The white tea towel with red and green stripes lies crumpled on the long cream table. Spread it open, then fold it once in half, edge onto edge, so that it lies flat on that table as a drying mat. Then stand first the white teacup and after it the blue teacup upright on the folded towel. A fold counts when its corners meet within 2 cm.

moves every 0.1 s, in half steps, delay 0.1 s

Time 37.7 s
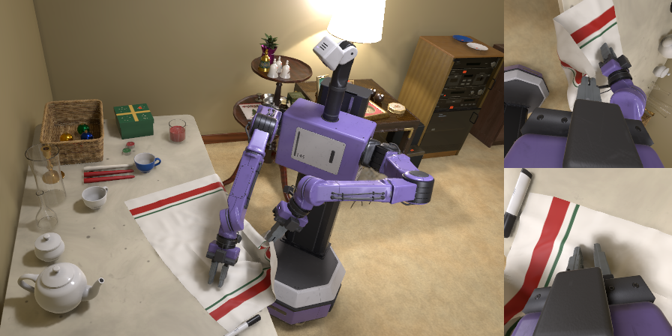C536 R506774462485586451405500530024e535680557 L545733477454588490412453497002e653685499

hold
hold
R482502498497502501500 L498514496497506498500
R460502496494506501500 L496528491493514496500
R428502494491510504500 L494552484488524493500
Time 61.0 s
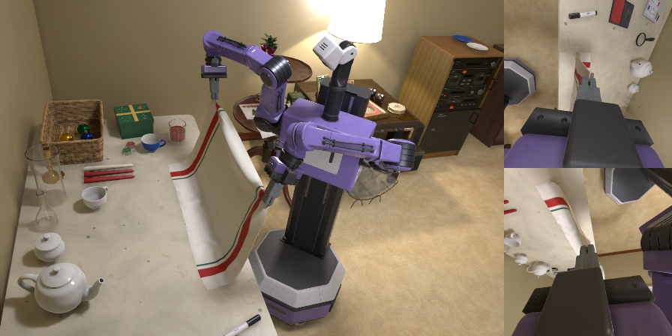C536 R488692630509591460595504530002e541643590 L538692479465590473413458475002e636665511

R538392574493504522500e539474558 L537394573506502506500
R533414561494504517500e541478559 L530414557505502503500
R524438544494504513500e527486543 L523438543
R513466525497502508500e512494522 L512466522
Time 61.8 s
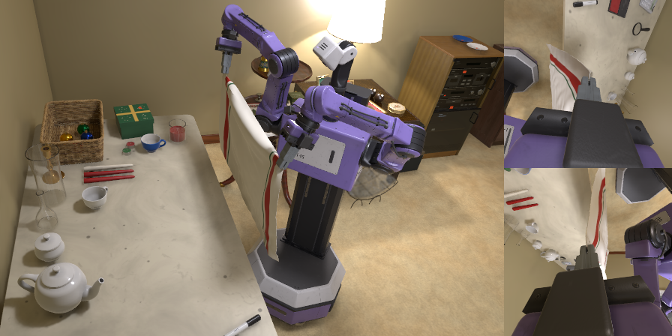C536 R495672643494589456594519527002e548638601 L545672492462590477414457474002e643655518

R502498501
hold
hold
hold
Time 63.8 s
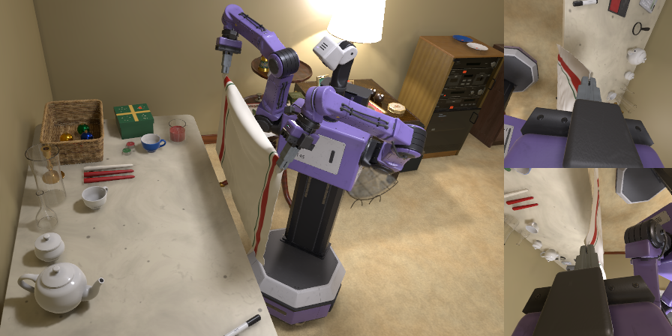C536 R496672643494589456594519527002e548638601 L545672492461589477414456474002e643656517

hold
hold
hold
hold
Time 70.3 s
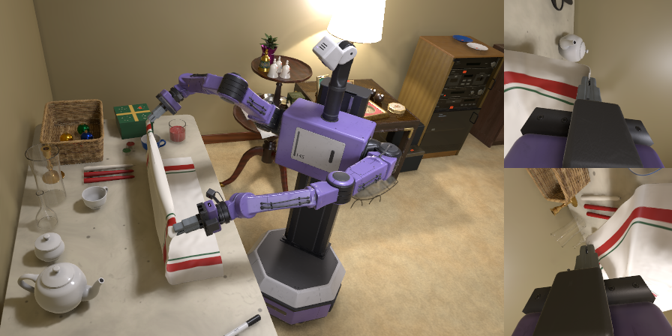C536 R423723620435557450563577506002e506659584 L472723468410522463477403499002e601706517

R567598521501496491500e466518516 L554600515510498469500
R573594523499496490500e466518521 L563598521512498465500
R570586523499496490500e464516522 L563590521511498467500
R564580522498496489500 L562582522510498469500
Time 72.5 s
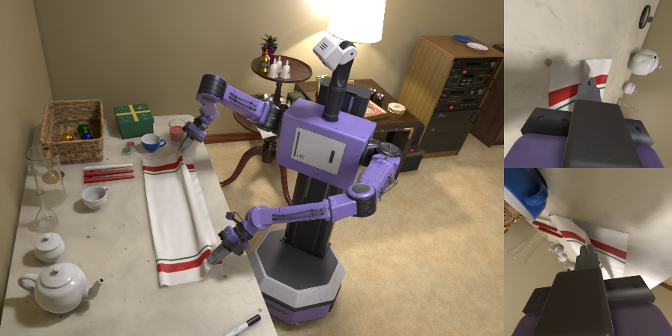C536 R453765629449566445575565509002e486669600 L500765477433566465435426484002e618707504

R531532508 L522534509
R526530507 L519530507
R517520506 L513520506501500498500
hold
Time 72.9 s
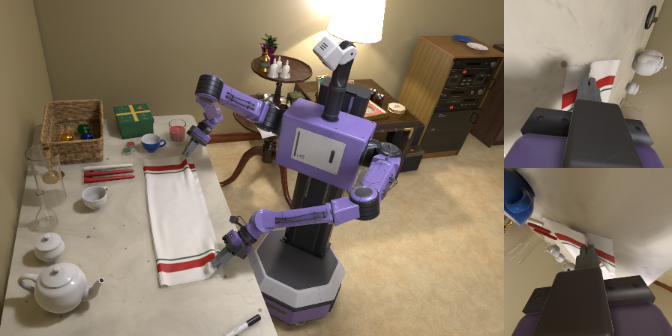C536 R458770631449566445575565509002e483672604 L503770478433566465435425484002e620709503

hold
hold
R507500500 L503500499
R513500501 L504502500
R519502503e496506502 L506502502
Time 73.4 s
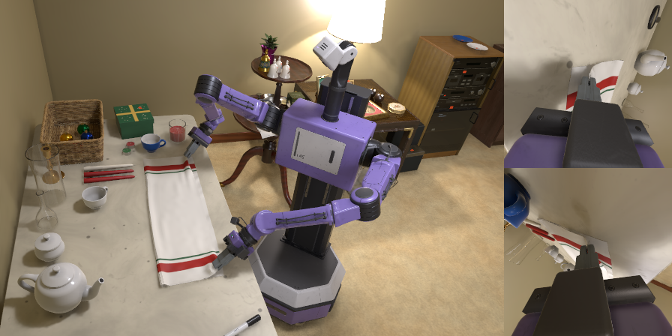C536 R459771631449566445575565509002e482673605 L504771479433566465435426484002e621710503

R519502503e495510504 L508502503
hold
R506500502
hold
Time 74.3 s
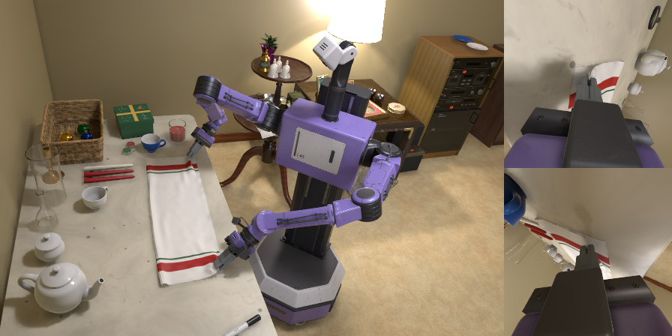C536 R462772632449566445575565509014e482673606 L505772479433566465435426484020e622710502

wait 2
R500504500
R500502500 L502500501
R506494506 L510490504e516498494
R512482510 L519478507
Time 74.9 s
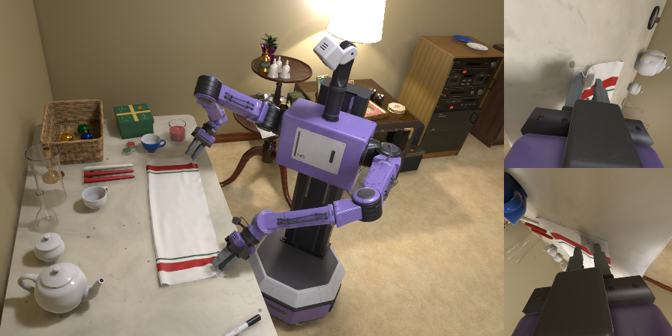C536 R463771632449566445575566509024e482673606 L505771479433566465435426484024e622710502

R521466516 L533462511
R523452517501498498500 L544448513
R514446509514490490500 L560438507
R496444495528482478500e557496384 L570428497
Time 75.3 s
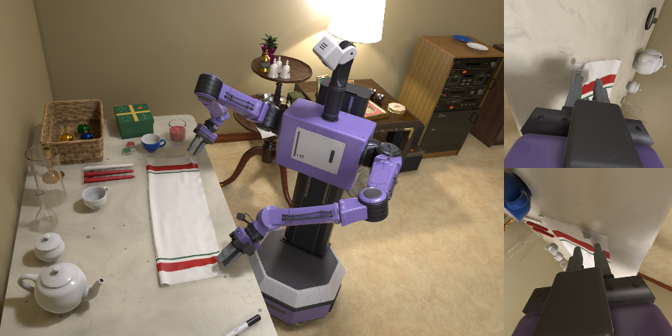C536 R465767634450566445575565510024e483671605 L510766481433566465435426484024e627706500

R478442479545472467500e579516342 L582422486
R467440470553468460500e590534339 L590418481
R464438468555468459500e585542367 L593416481
R463440472552470462500e570544400 L591418484
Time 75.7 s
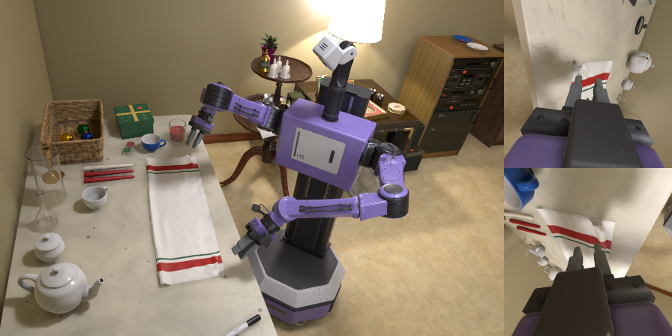C536 R463757632468583455582548532024e494672584 L523754479433566465435426484024e641698497

R470450481541476469500e547534437 L575430486
R478466486530482479500 L554448489
R488482493515490488500 L530470493
R495492497
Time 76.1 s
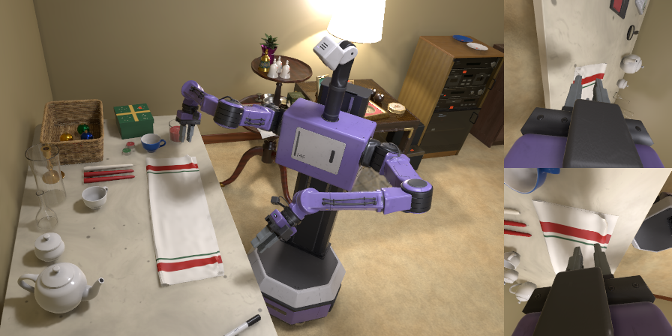C536 R458748628491597476582521553024e504678570 L536742477433566465435426484024e655691497

hold
hold
hold
R506516506498508499510
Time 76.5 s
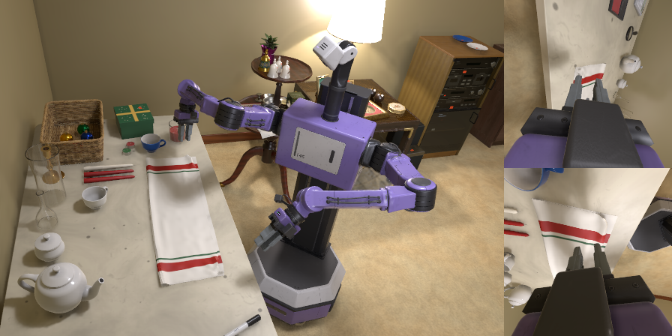C536 R457747627494597478581517556024e505678570 L538740477433566465435426484024e657690497

R513534513498518496500
R523560524497532493500e475520510
R526574530495540492500e467526515
R527574529494540494500e466526516
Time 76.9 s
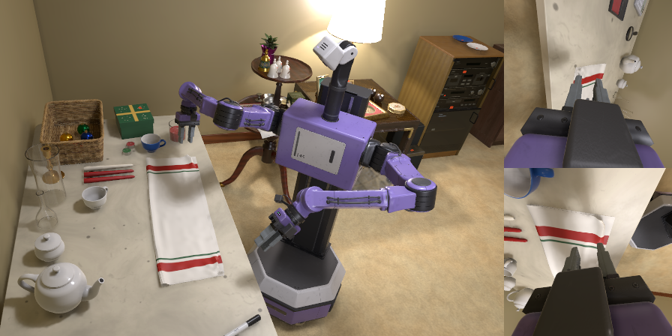C536 R459752629494597478586516549034e503679570 L538740476433566465435426484024e657690497

R522560526494532494500e469520516
R515536514498520496500e481512512
R507516507
hold
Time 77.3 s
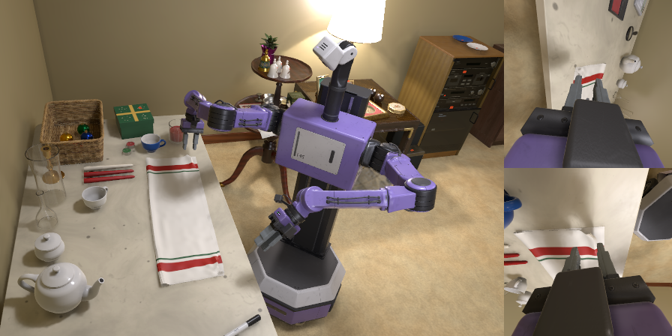C536 R463763633493597476594514530034e497683573 L538740476433566465435426484024e657690497

hold
R500500500
R500502500
R501516498510500495500
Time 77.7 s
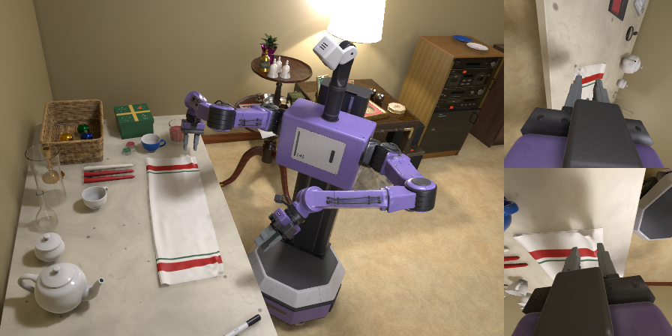C536 R463763634493597476595514529034e497683573 L538740476433566465435426484024e657690497

R502532497519498488500
R502544494525498483500
R502548494524498484500e519556467
R500546496
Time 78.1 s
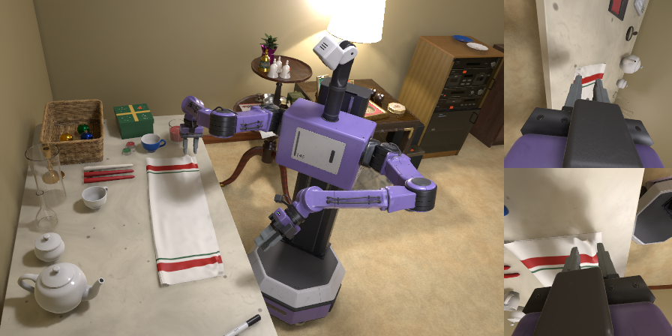C536 R463768633500599486595505531034e499688570 L538740476433566465435426484024e657690497

R501538498509500496500
R500524500503500499500
hold
hold
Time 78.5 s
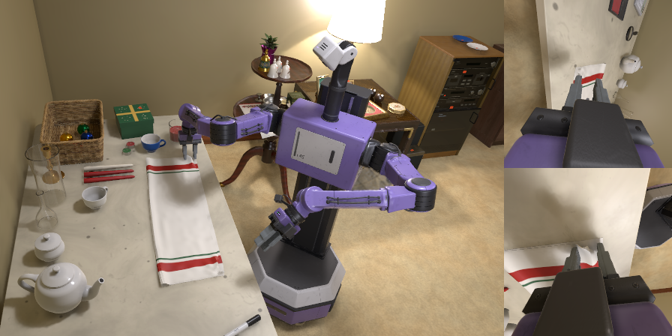C536 R463774633503600492595500531034e500694567 L538740476433566465435426484024e657690497

hold
R500500500500500500466
hold
hold
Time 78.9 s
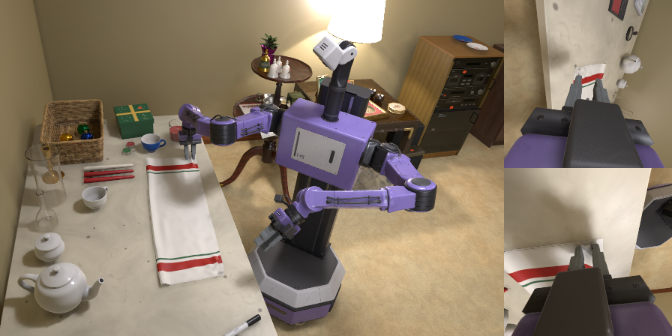C536 R463774633503600492595500531006e500694567 L538740476433566465435426484024e657690497

hold
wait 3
R496486495
R492466490
R486440481e521470492
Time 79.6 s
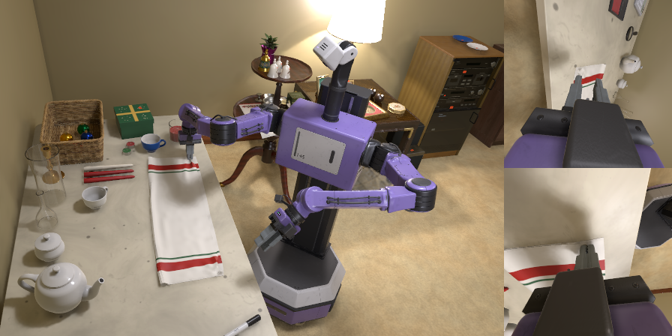C536 R463774632503600492595500531003e500694567 L538740476433566465435426484024e657690497

R482420477e527464491
R479408473e532458490
R483410475e529458495
R497444486
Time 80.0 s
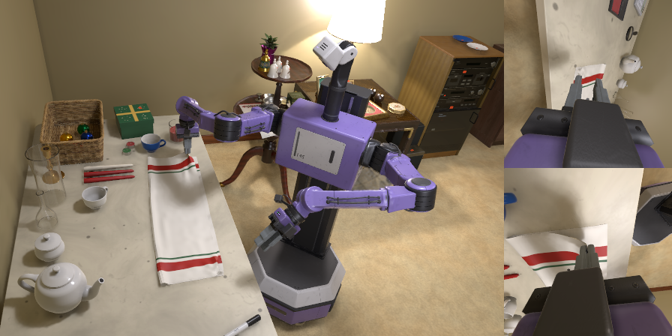C536 R460762629503600492595500531003e504688566 L538740476433566465435426484024e657690497

R513484501
R524528515499500497500
R525552520500500496500
R521562523502500494500e476534504
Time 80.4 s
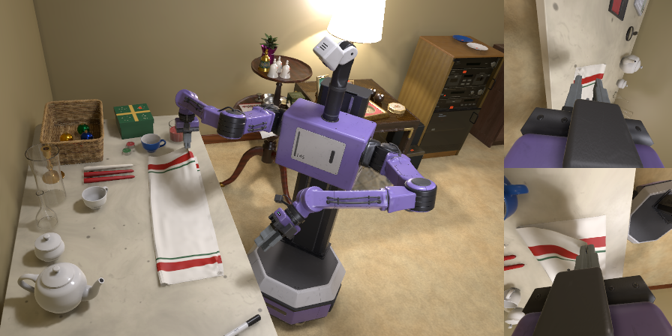C536 R461756628503600492595500531003e507685565 L538740476433566465435426484024e657690497

R517562522503500492500e475540503
R513556520504500490500
R509548515
R507532511503500495500
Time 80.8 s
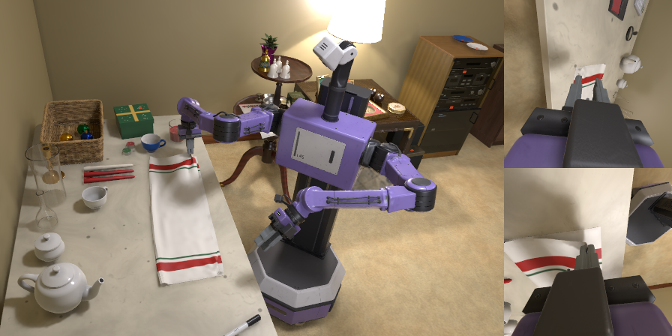C536 R464767632507599493595495531003e502691566 L538740476433566465435426484024e657690497

hold
hold
hold
hold
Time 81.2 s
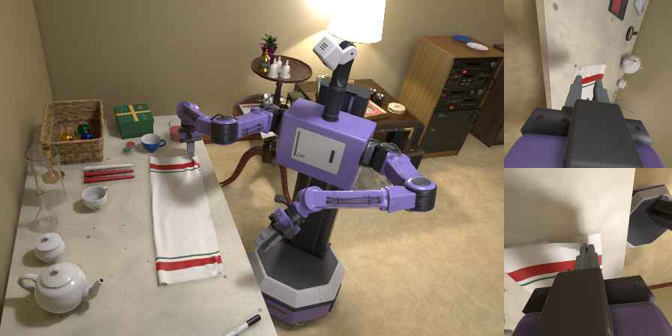C536 R465771633509599494595493531003e501693567 L538740476433566465435426484024e657690497

hold
R500500500500500500540
R500500500500500500540
R500500500500500500535
hold
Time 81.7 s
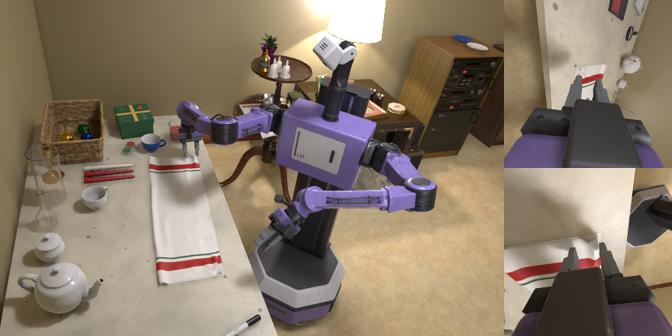C536 R465771633509599494595493531043e501693567 L538740476433566465435426484024e657690497

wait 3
R500490500499498502500
R501476498498496503500
R501454498498494506500e515478495
R504436498497492508500e520472494
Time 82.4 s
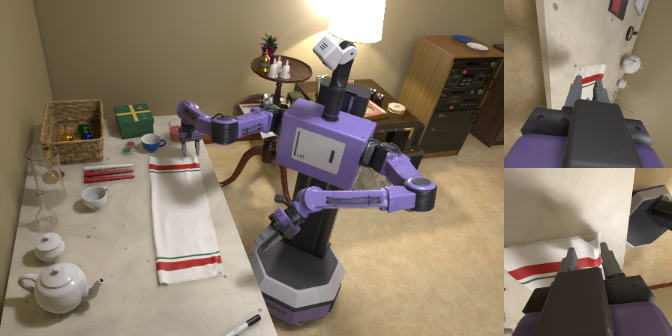C536 R465769633509599494595494532046e501692567 L538740476433566465435426484024e657690497

R503434499496490510500e520472494
R503442499497492508500
R500462500497494505500
R500480500
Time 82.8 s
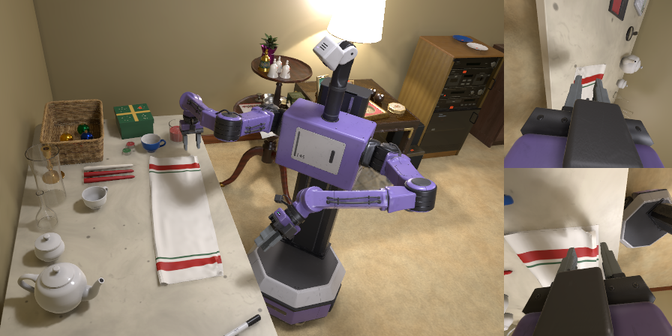C536 R465759633504600492593499537046e504687566 L538740476433566465435426484024e657690497

hold
hold
R498500499503488502500
R498500499506476506500
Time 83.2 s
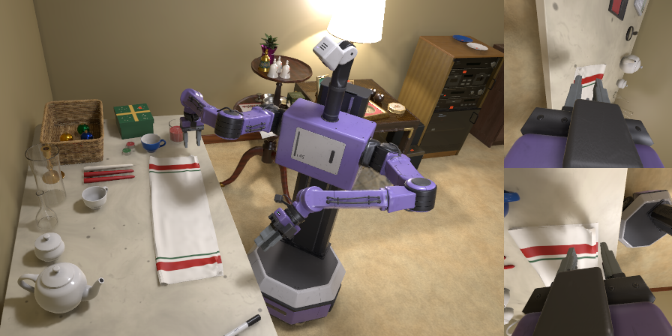C536 R465757633503600492593500538046e505686566 L538740476433566465435426484024e657690497

R497500498510454511500e521526478
R497500498512438515500
R497502498513424517500e528544470
R495502497514420519500
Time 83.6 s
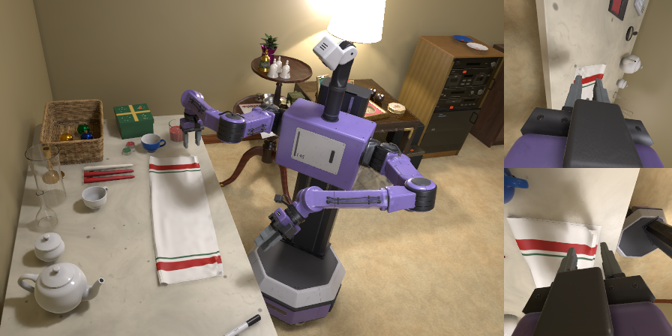C536 R465757632500600496583502556046e508689563 L538740476433566465435426484024e657690497

R494502498514420519500
R492502497514420519500e527540479
R494502498514420519500e526538481
R493504496513420520500
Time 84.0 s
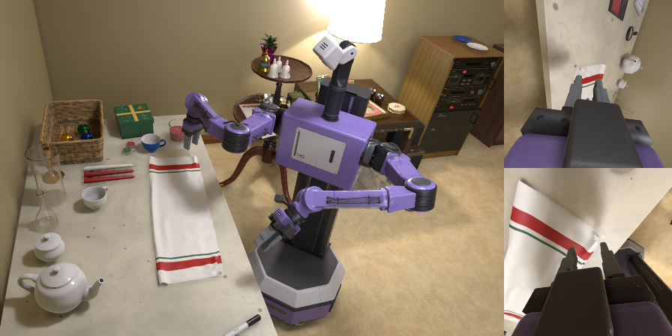C536 R464757632489599502548504588046e513695559 L538740476433566465435426484024e657690497

R492506495507422526500e509526494
R489510491499424532500e493506503
R489512491492426535500e472498515
R489514491488426537500e453466529
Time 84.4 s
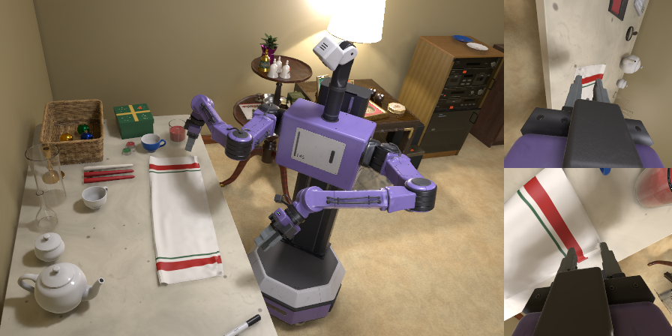C536 R463758631475597499504502600046e515700557 L538740476433566465435426484024e657690497

R490514494486426536500e432438547
R493514493485426538500e420406570
R493514493486426536500e413396596
R494514491486428536500e416402606
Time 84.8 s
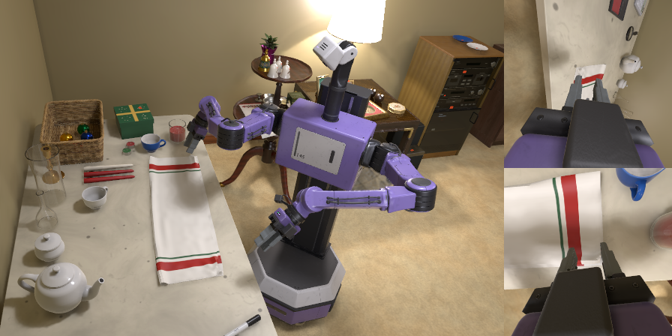C536 R461761630460589477461506592046e505692564 L538740476433566465435426484024e657690497

R495512492488440530500e431424601
R500508493492454523500e452448583
R500504496496474514500
hold
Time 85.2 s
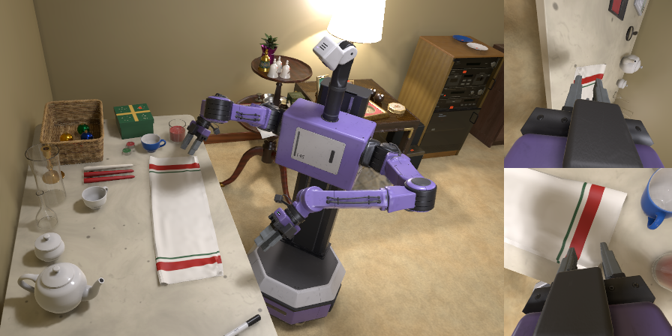C536 R460763628456578455430501571046e493678581 L538740477433566465435426484024e657690497

hold
hold
hold
R494494491500500500540
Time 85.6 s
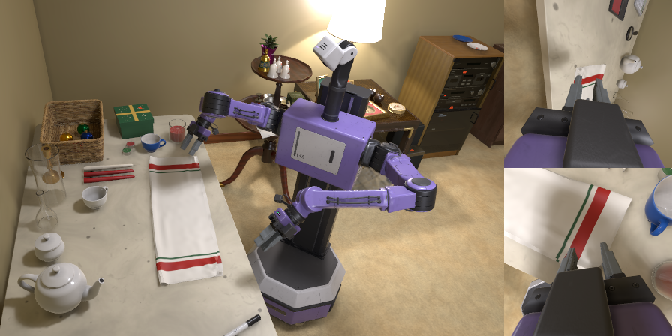C536 R460763628456577453426500567046e492676583 L538740476433566465435426484024e657690497

R482484479500502500540
R463468453500504500533
R446454432501506498500
R433446415499508497500e584482435
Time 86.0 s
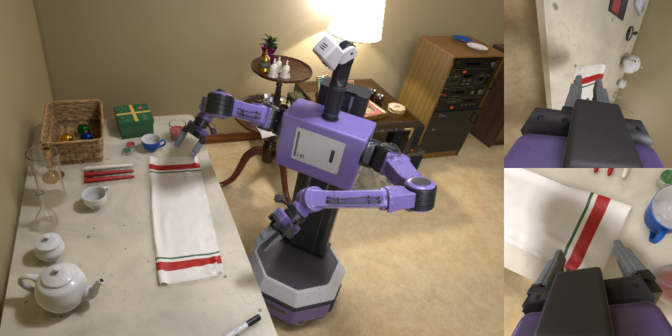C536 R456760624456577453427500568094e495675581 L538740477433566465435426484024e657690497

R425446405498510499500e585492438
R419452396499510502500e580500444
R413460391499510502500e568508453
R409472386499508502500e553516460
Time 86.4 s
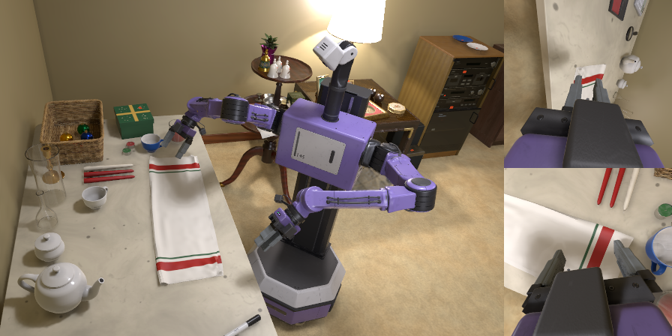C536 R443751608454577456431500572094e509673570 L538740476433566465435426484024e657690497

R407480385499510502500e538524467
R406488383498510503500e527530472
R407490382498510503500e514532478
R407492382498510503500e505536482
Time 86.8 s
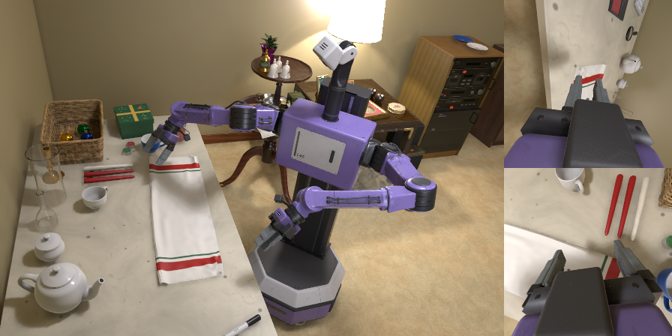C536 R428748588451576458435500576094e516676564 L538740476433566465435426484024e657690497

R407492382499508502500e495536485
R410492388499508502500e488538490
R418492398499508502500e480538494
R436494422498508503500e482528498
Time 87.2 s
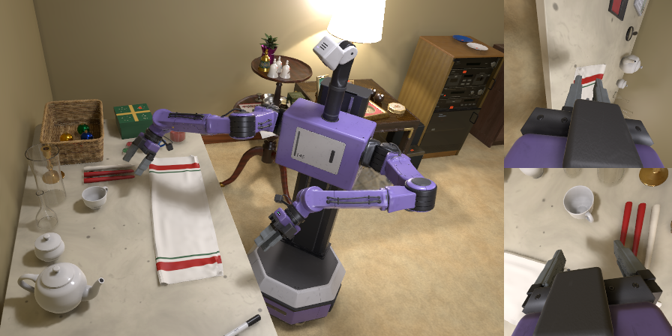C536 R412746569449576460439501579094e516682561 L538740476433566465435426484024e657690497

R456496446e486518500
R477498473e490510501
hold
hold
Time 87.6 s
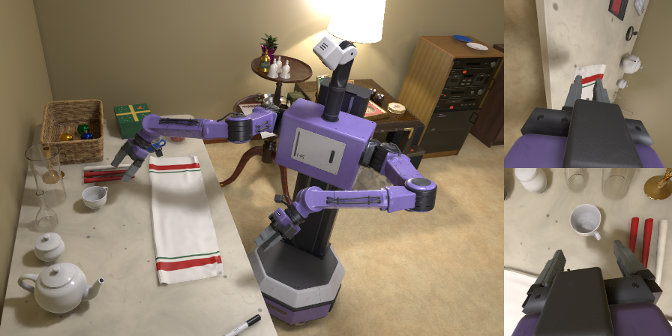C536 R405746560447575461441501581094e514686561 L538740476433566465435426484024e657690497

R499500502
hold
R497502501
R492512495
R483526489
R471548479
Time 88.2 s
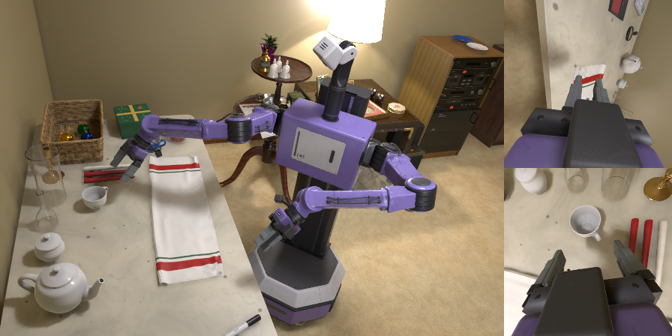C536 R405746559447575461441500581094e513686561 L538740476433566465435426484024e657690497

R459564472
R453572466e459558509
R450570466501502503500
R457554468
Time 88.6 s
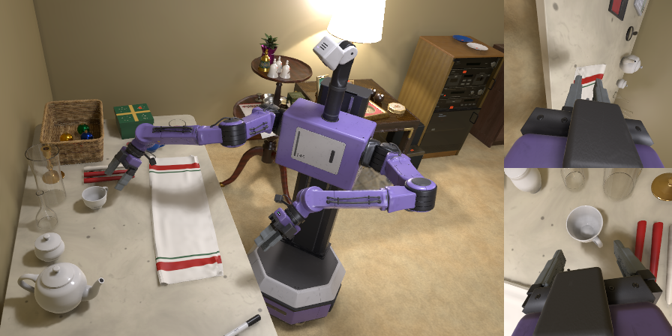C536 R399755555447575461441501581094e508693562 L538740476433566465435426484024e657690497

R460536470
R462520471
R462512474
R461510473
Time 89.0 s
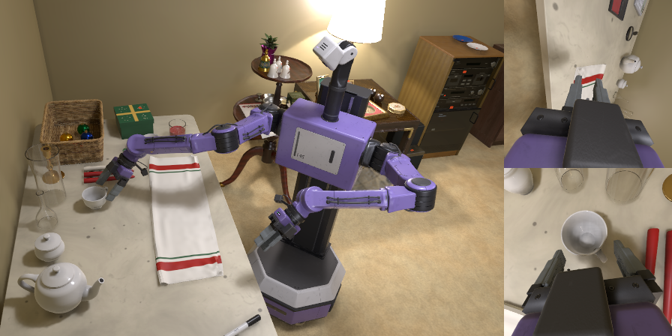C536 R391763550446575461442500581094e502700565 L538740476433566465435426484024e657690497

R462510474
R464510475
R469508478
R479504484
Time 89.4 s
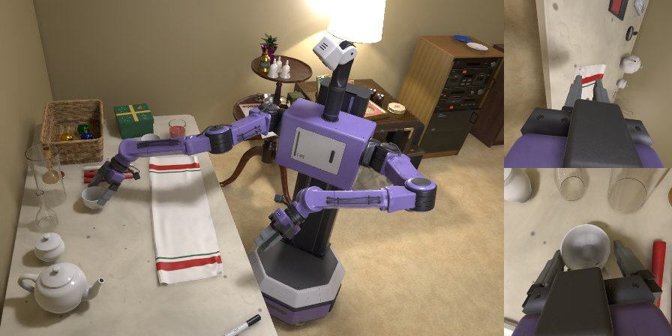C536 R385765545446575461442500581094e496704569 L538740476433566465435426484024e657690497

hold
hold
hold
hold
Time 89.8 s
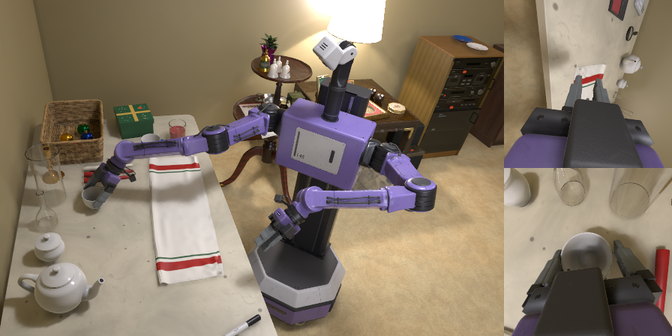C536 R382766544446575461442500581094e494706571 L538740476433566465435426484024e657690497

hold
R500498500500500500487
hold
hold
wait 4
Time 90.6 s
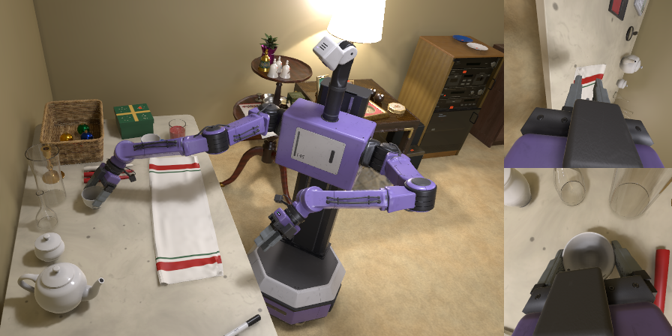C536 R382766543446575461442500581086e494706571 L538740476433566465435426484024e657690497

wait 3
R502498501
Re490472508
Re487450518
Re480436528
Re477442533
Re476446537
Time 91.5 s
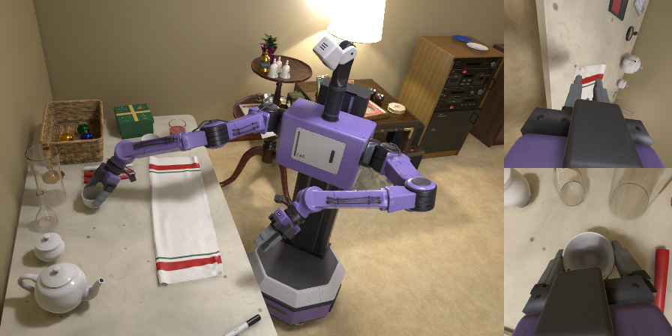C536 R382766544445574461442499581086e492700573 L538740476433566465435426484024e657690497

Re475454539
Re475458543
Re476464546
Re472470548
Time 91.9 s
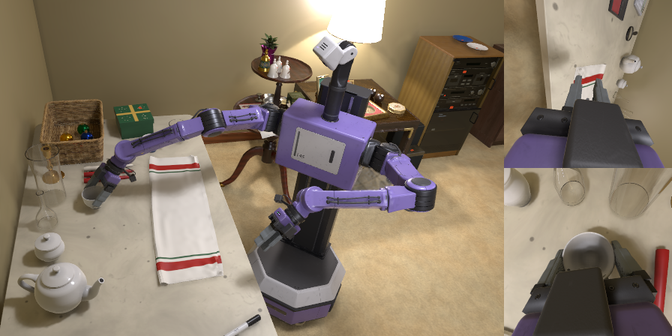C536 R382766544445574462442499581086e488692579 L538740476433566465435426484024e657690497

Re472476548
Re476480546
Re478486543
Re480490542
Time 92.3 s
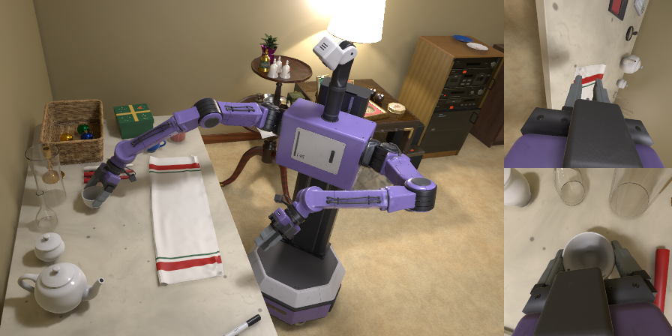C536 R382766544445574462442500581086e484687587 L538740476433566465435426484024e657690497

R503498499e482492540
Re481496538
Re482498536
R500496500e486500534
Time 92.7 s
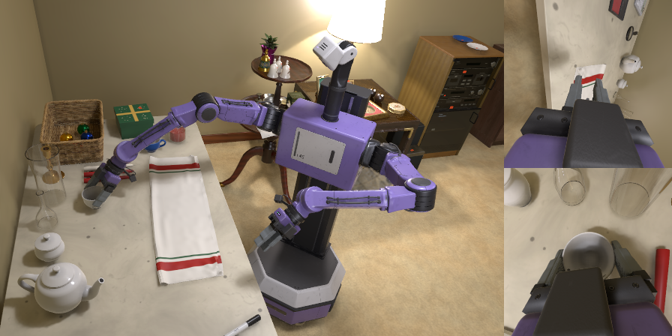C536 R382766543445574461442500581086e481686594 L538740476433566465435426484024e657690497

R502484501e490492527
R507466500500498500500
R524446496
R545434496499496497500
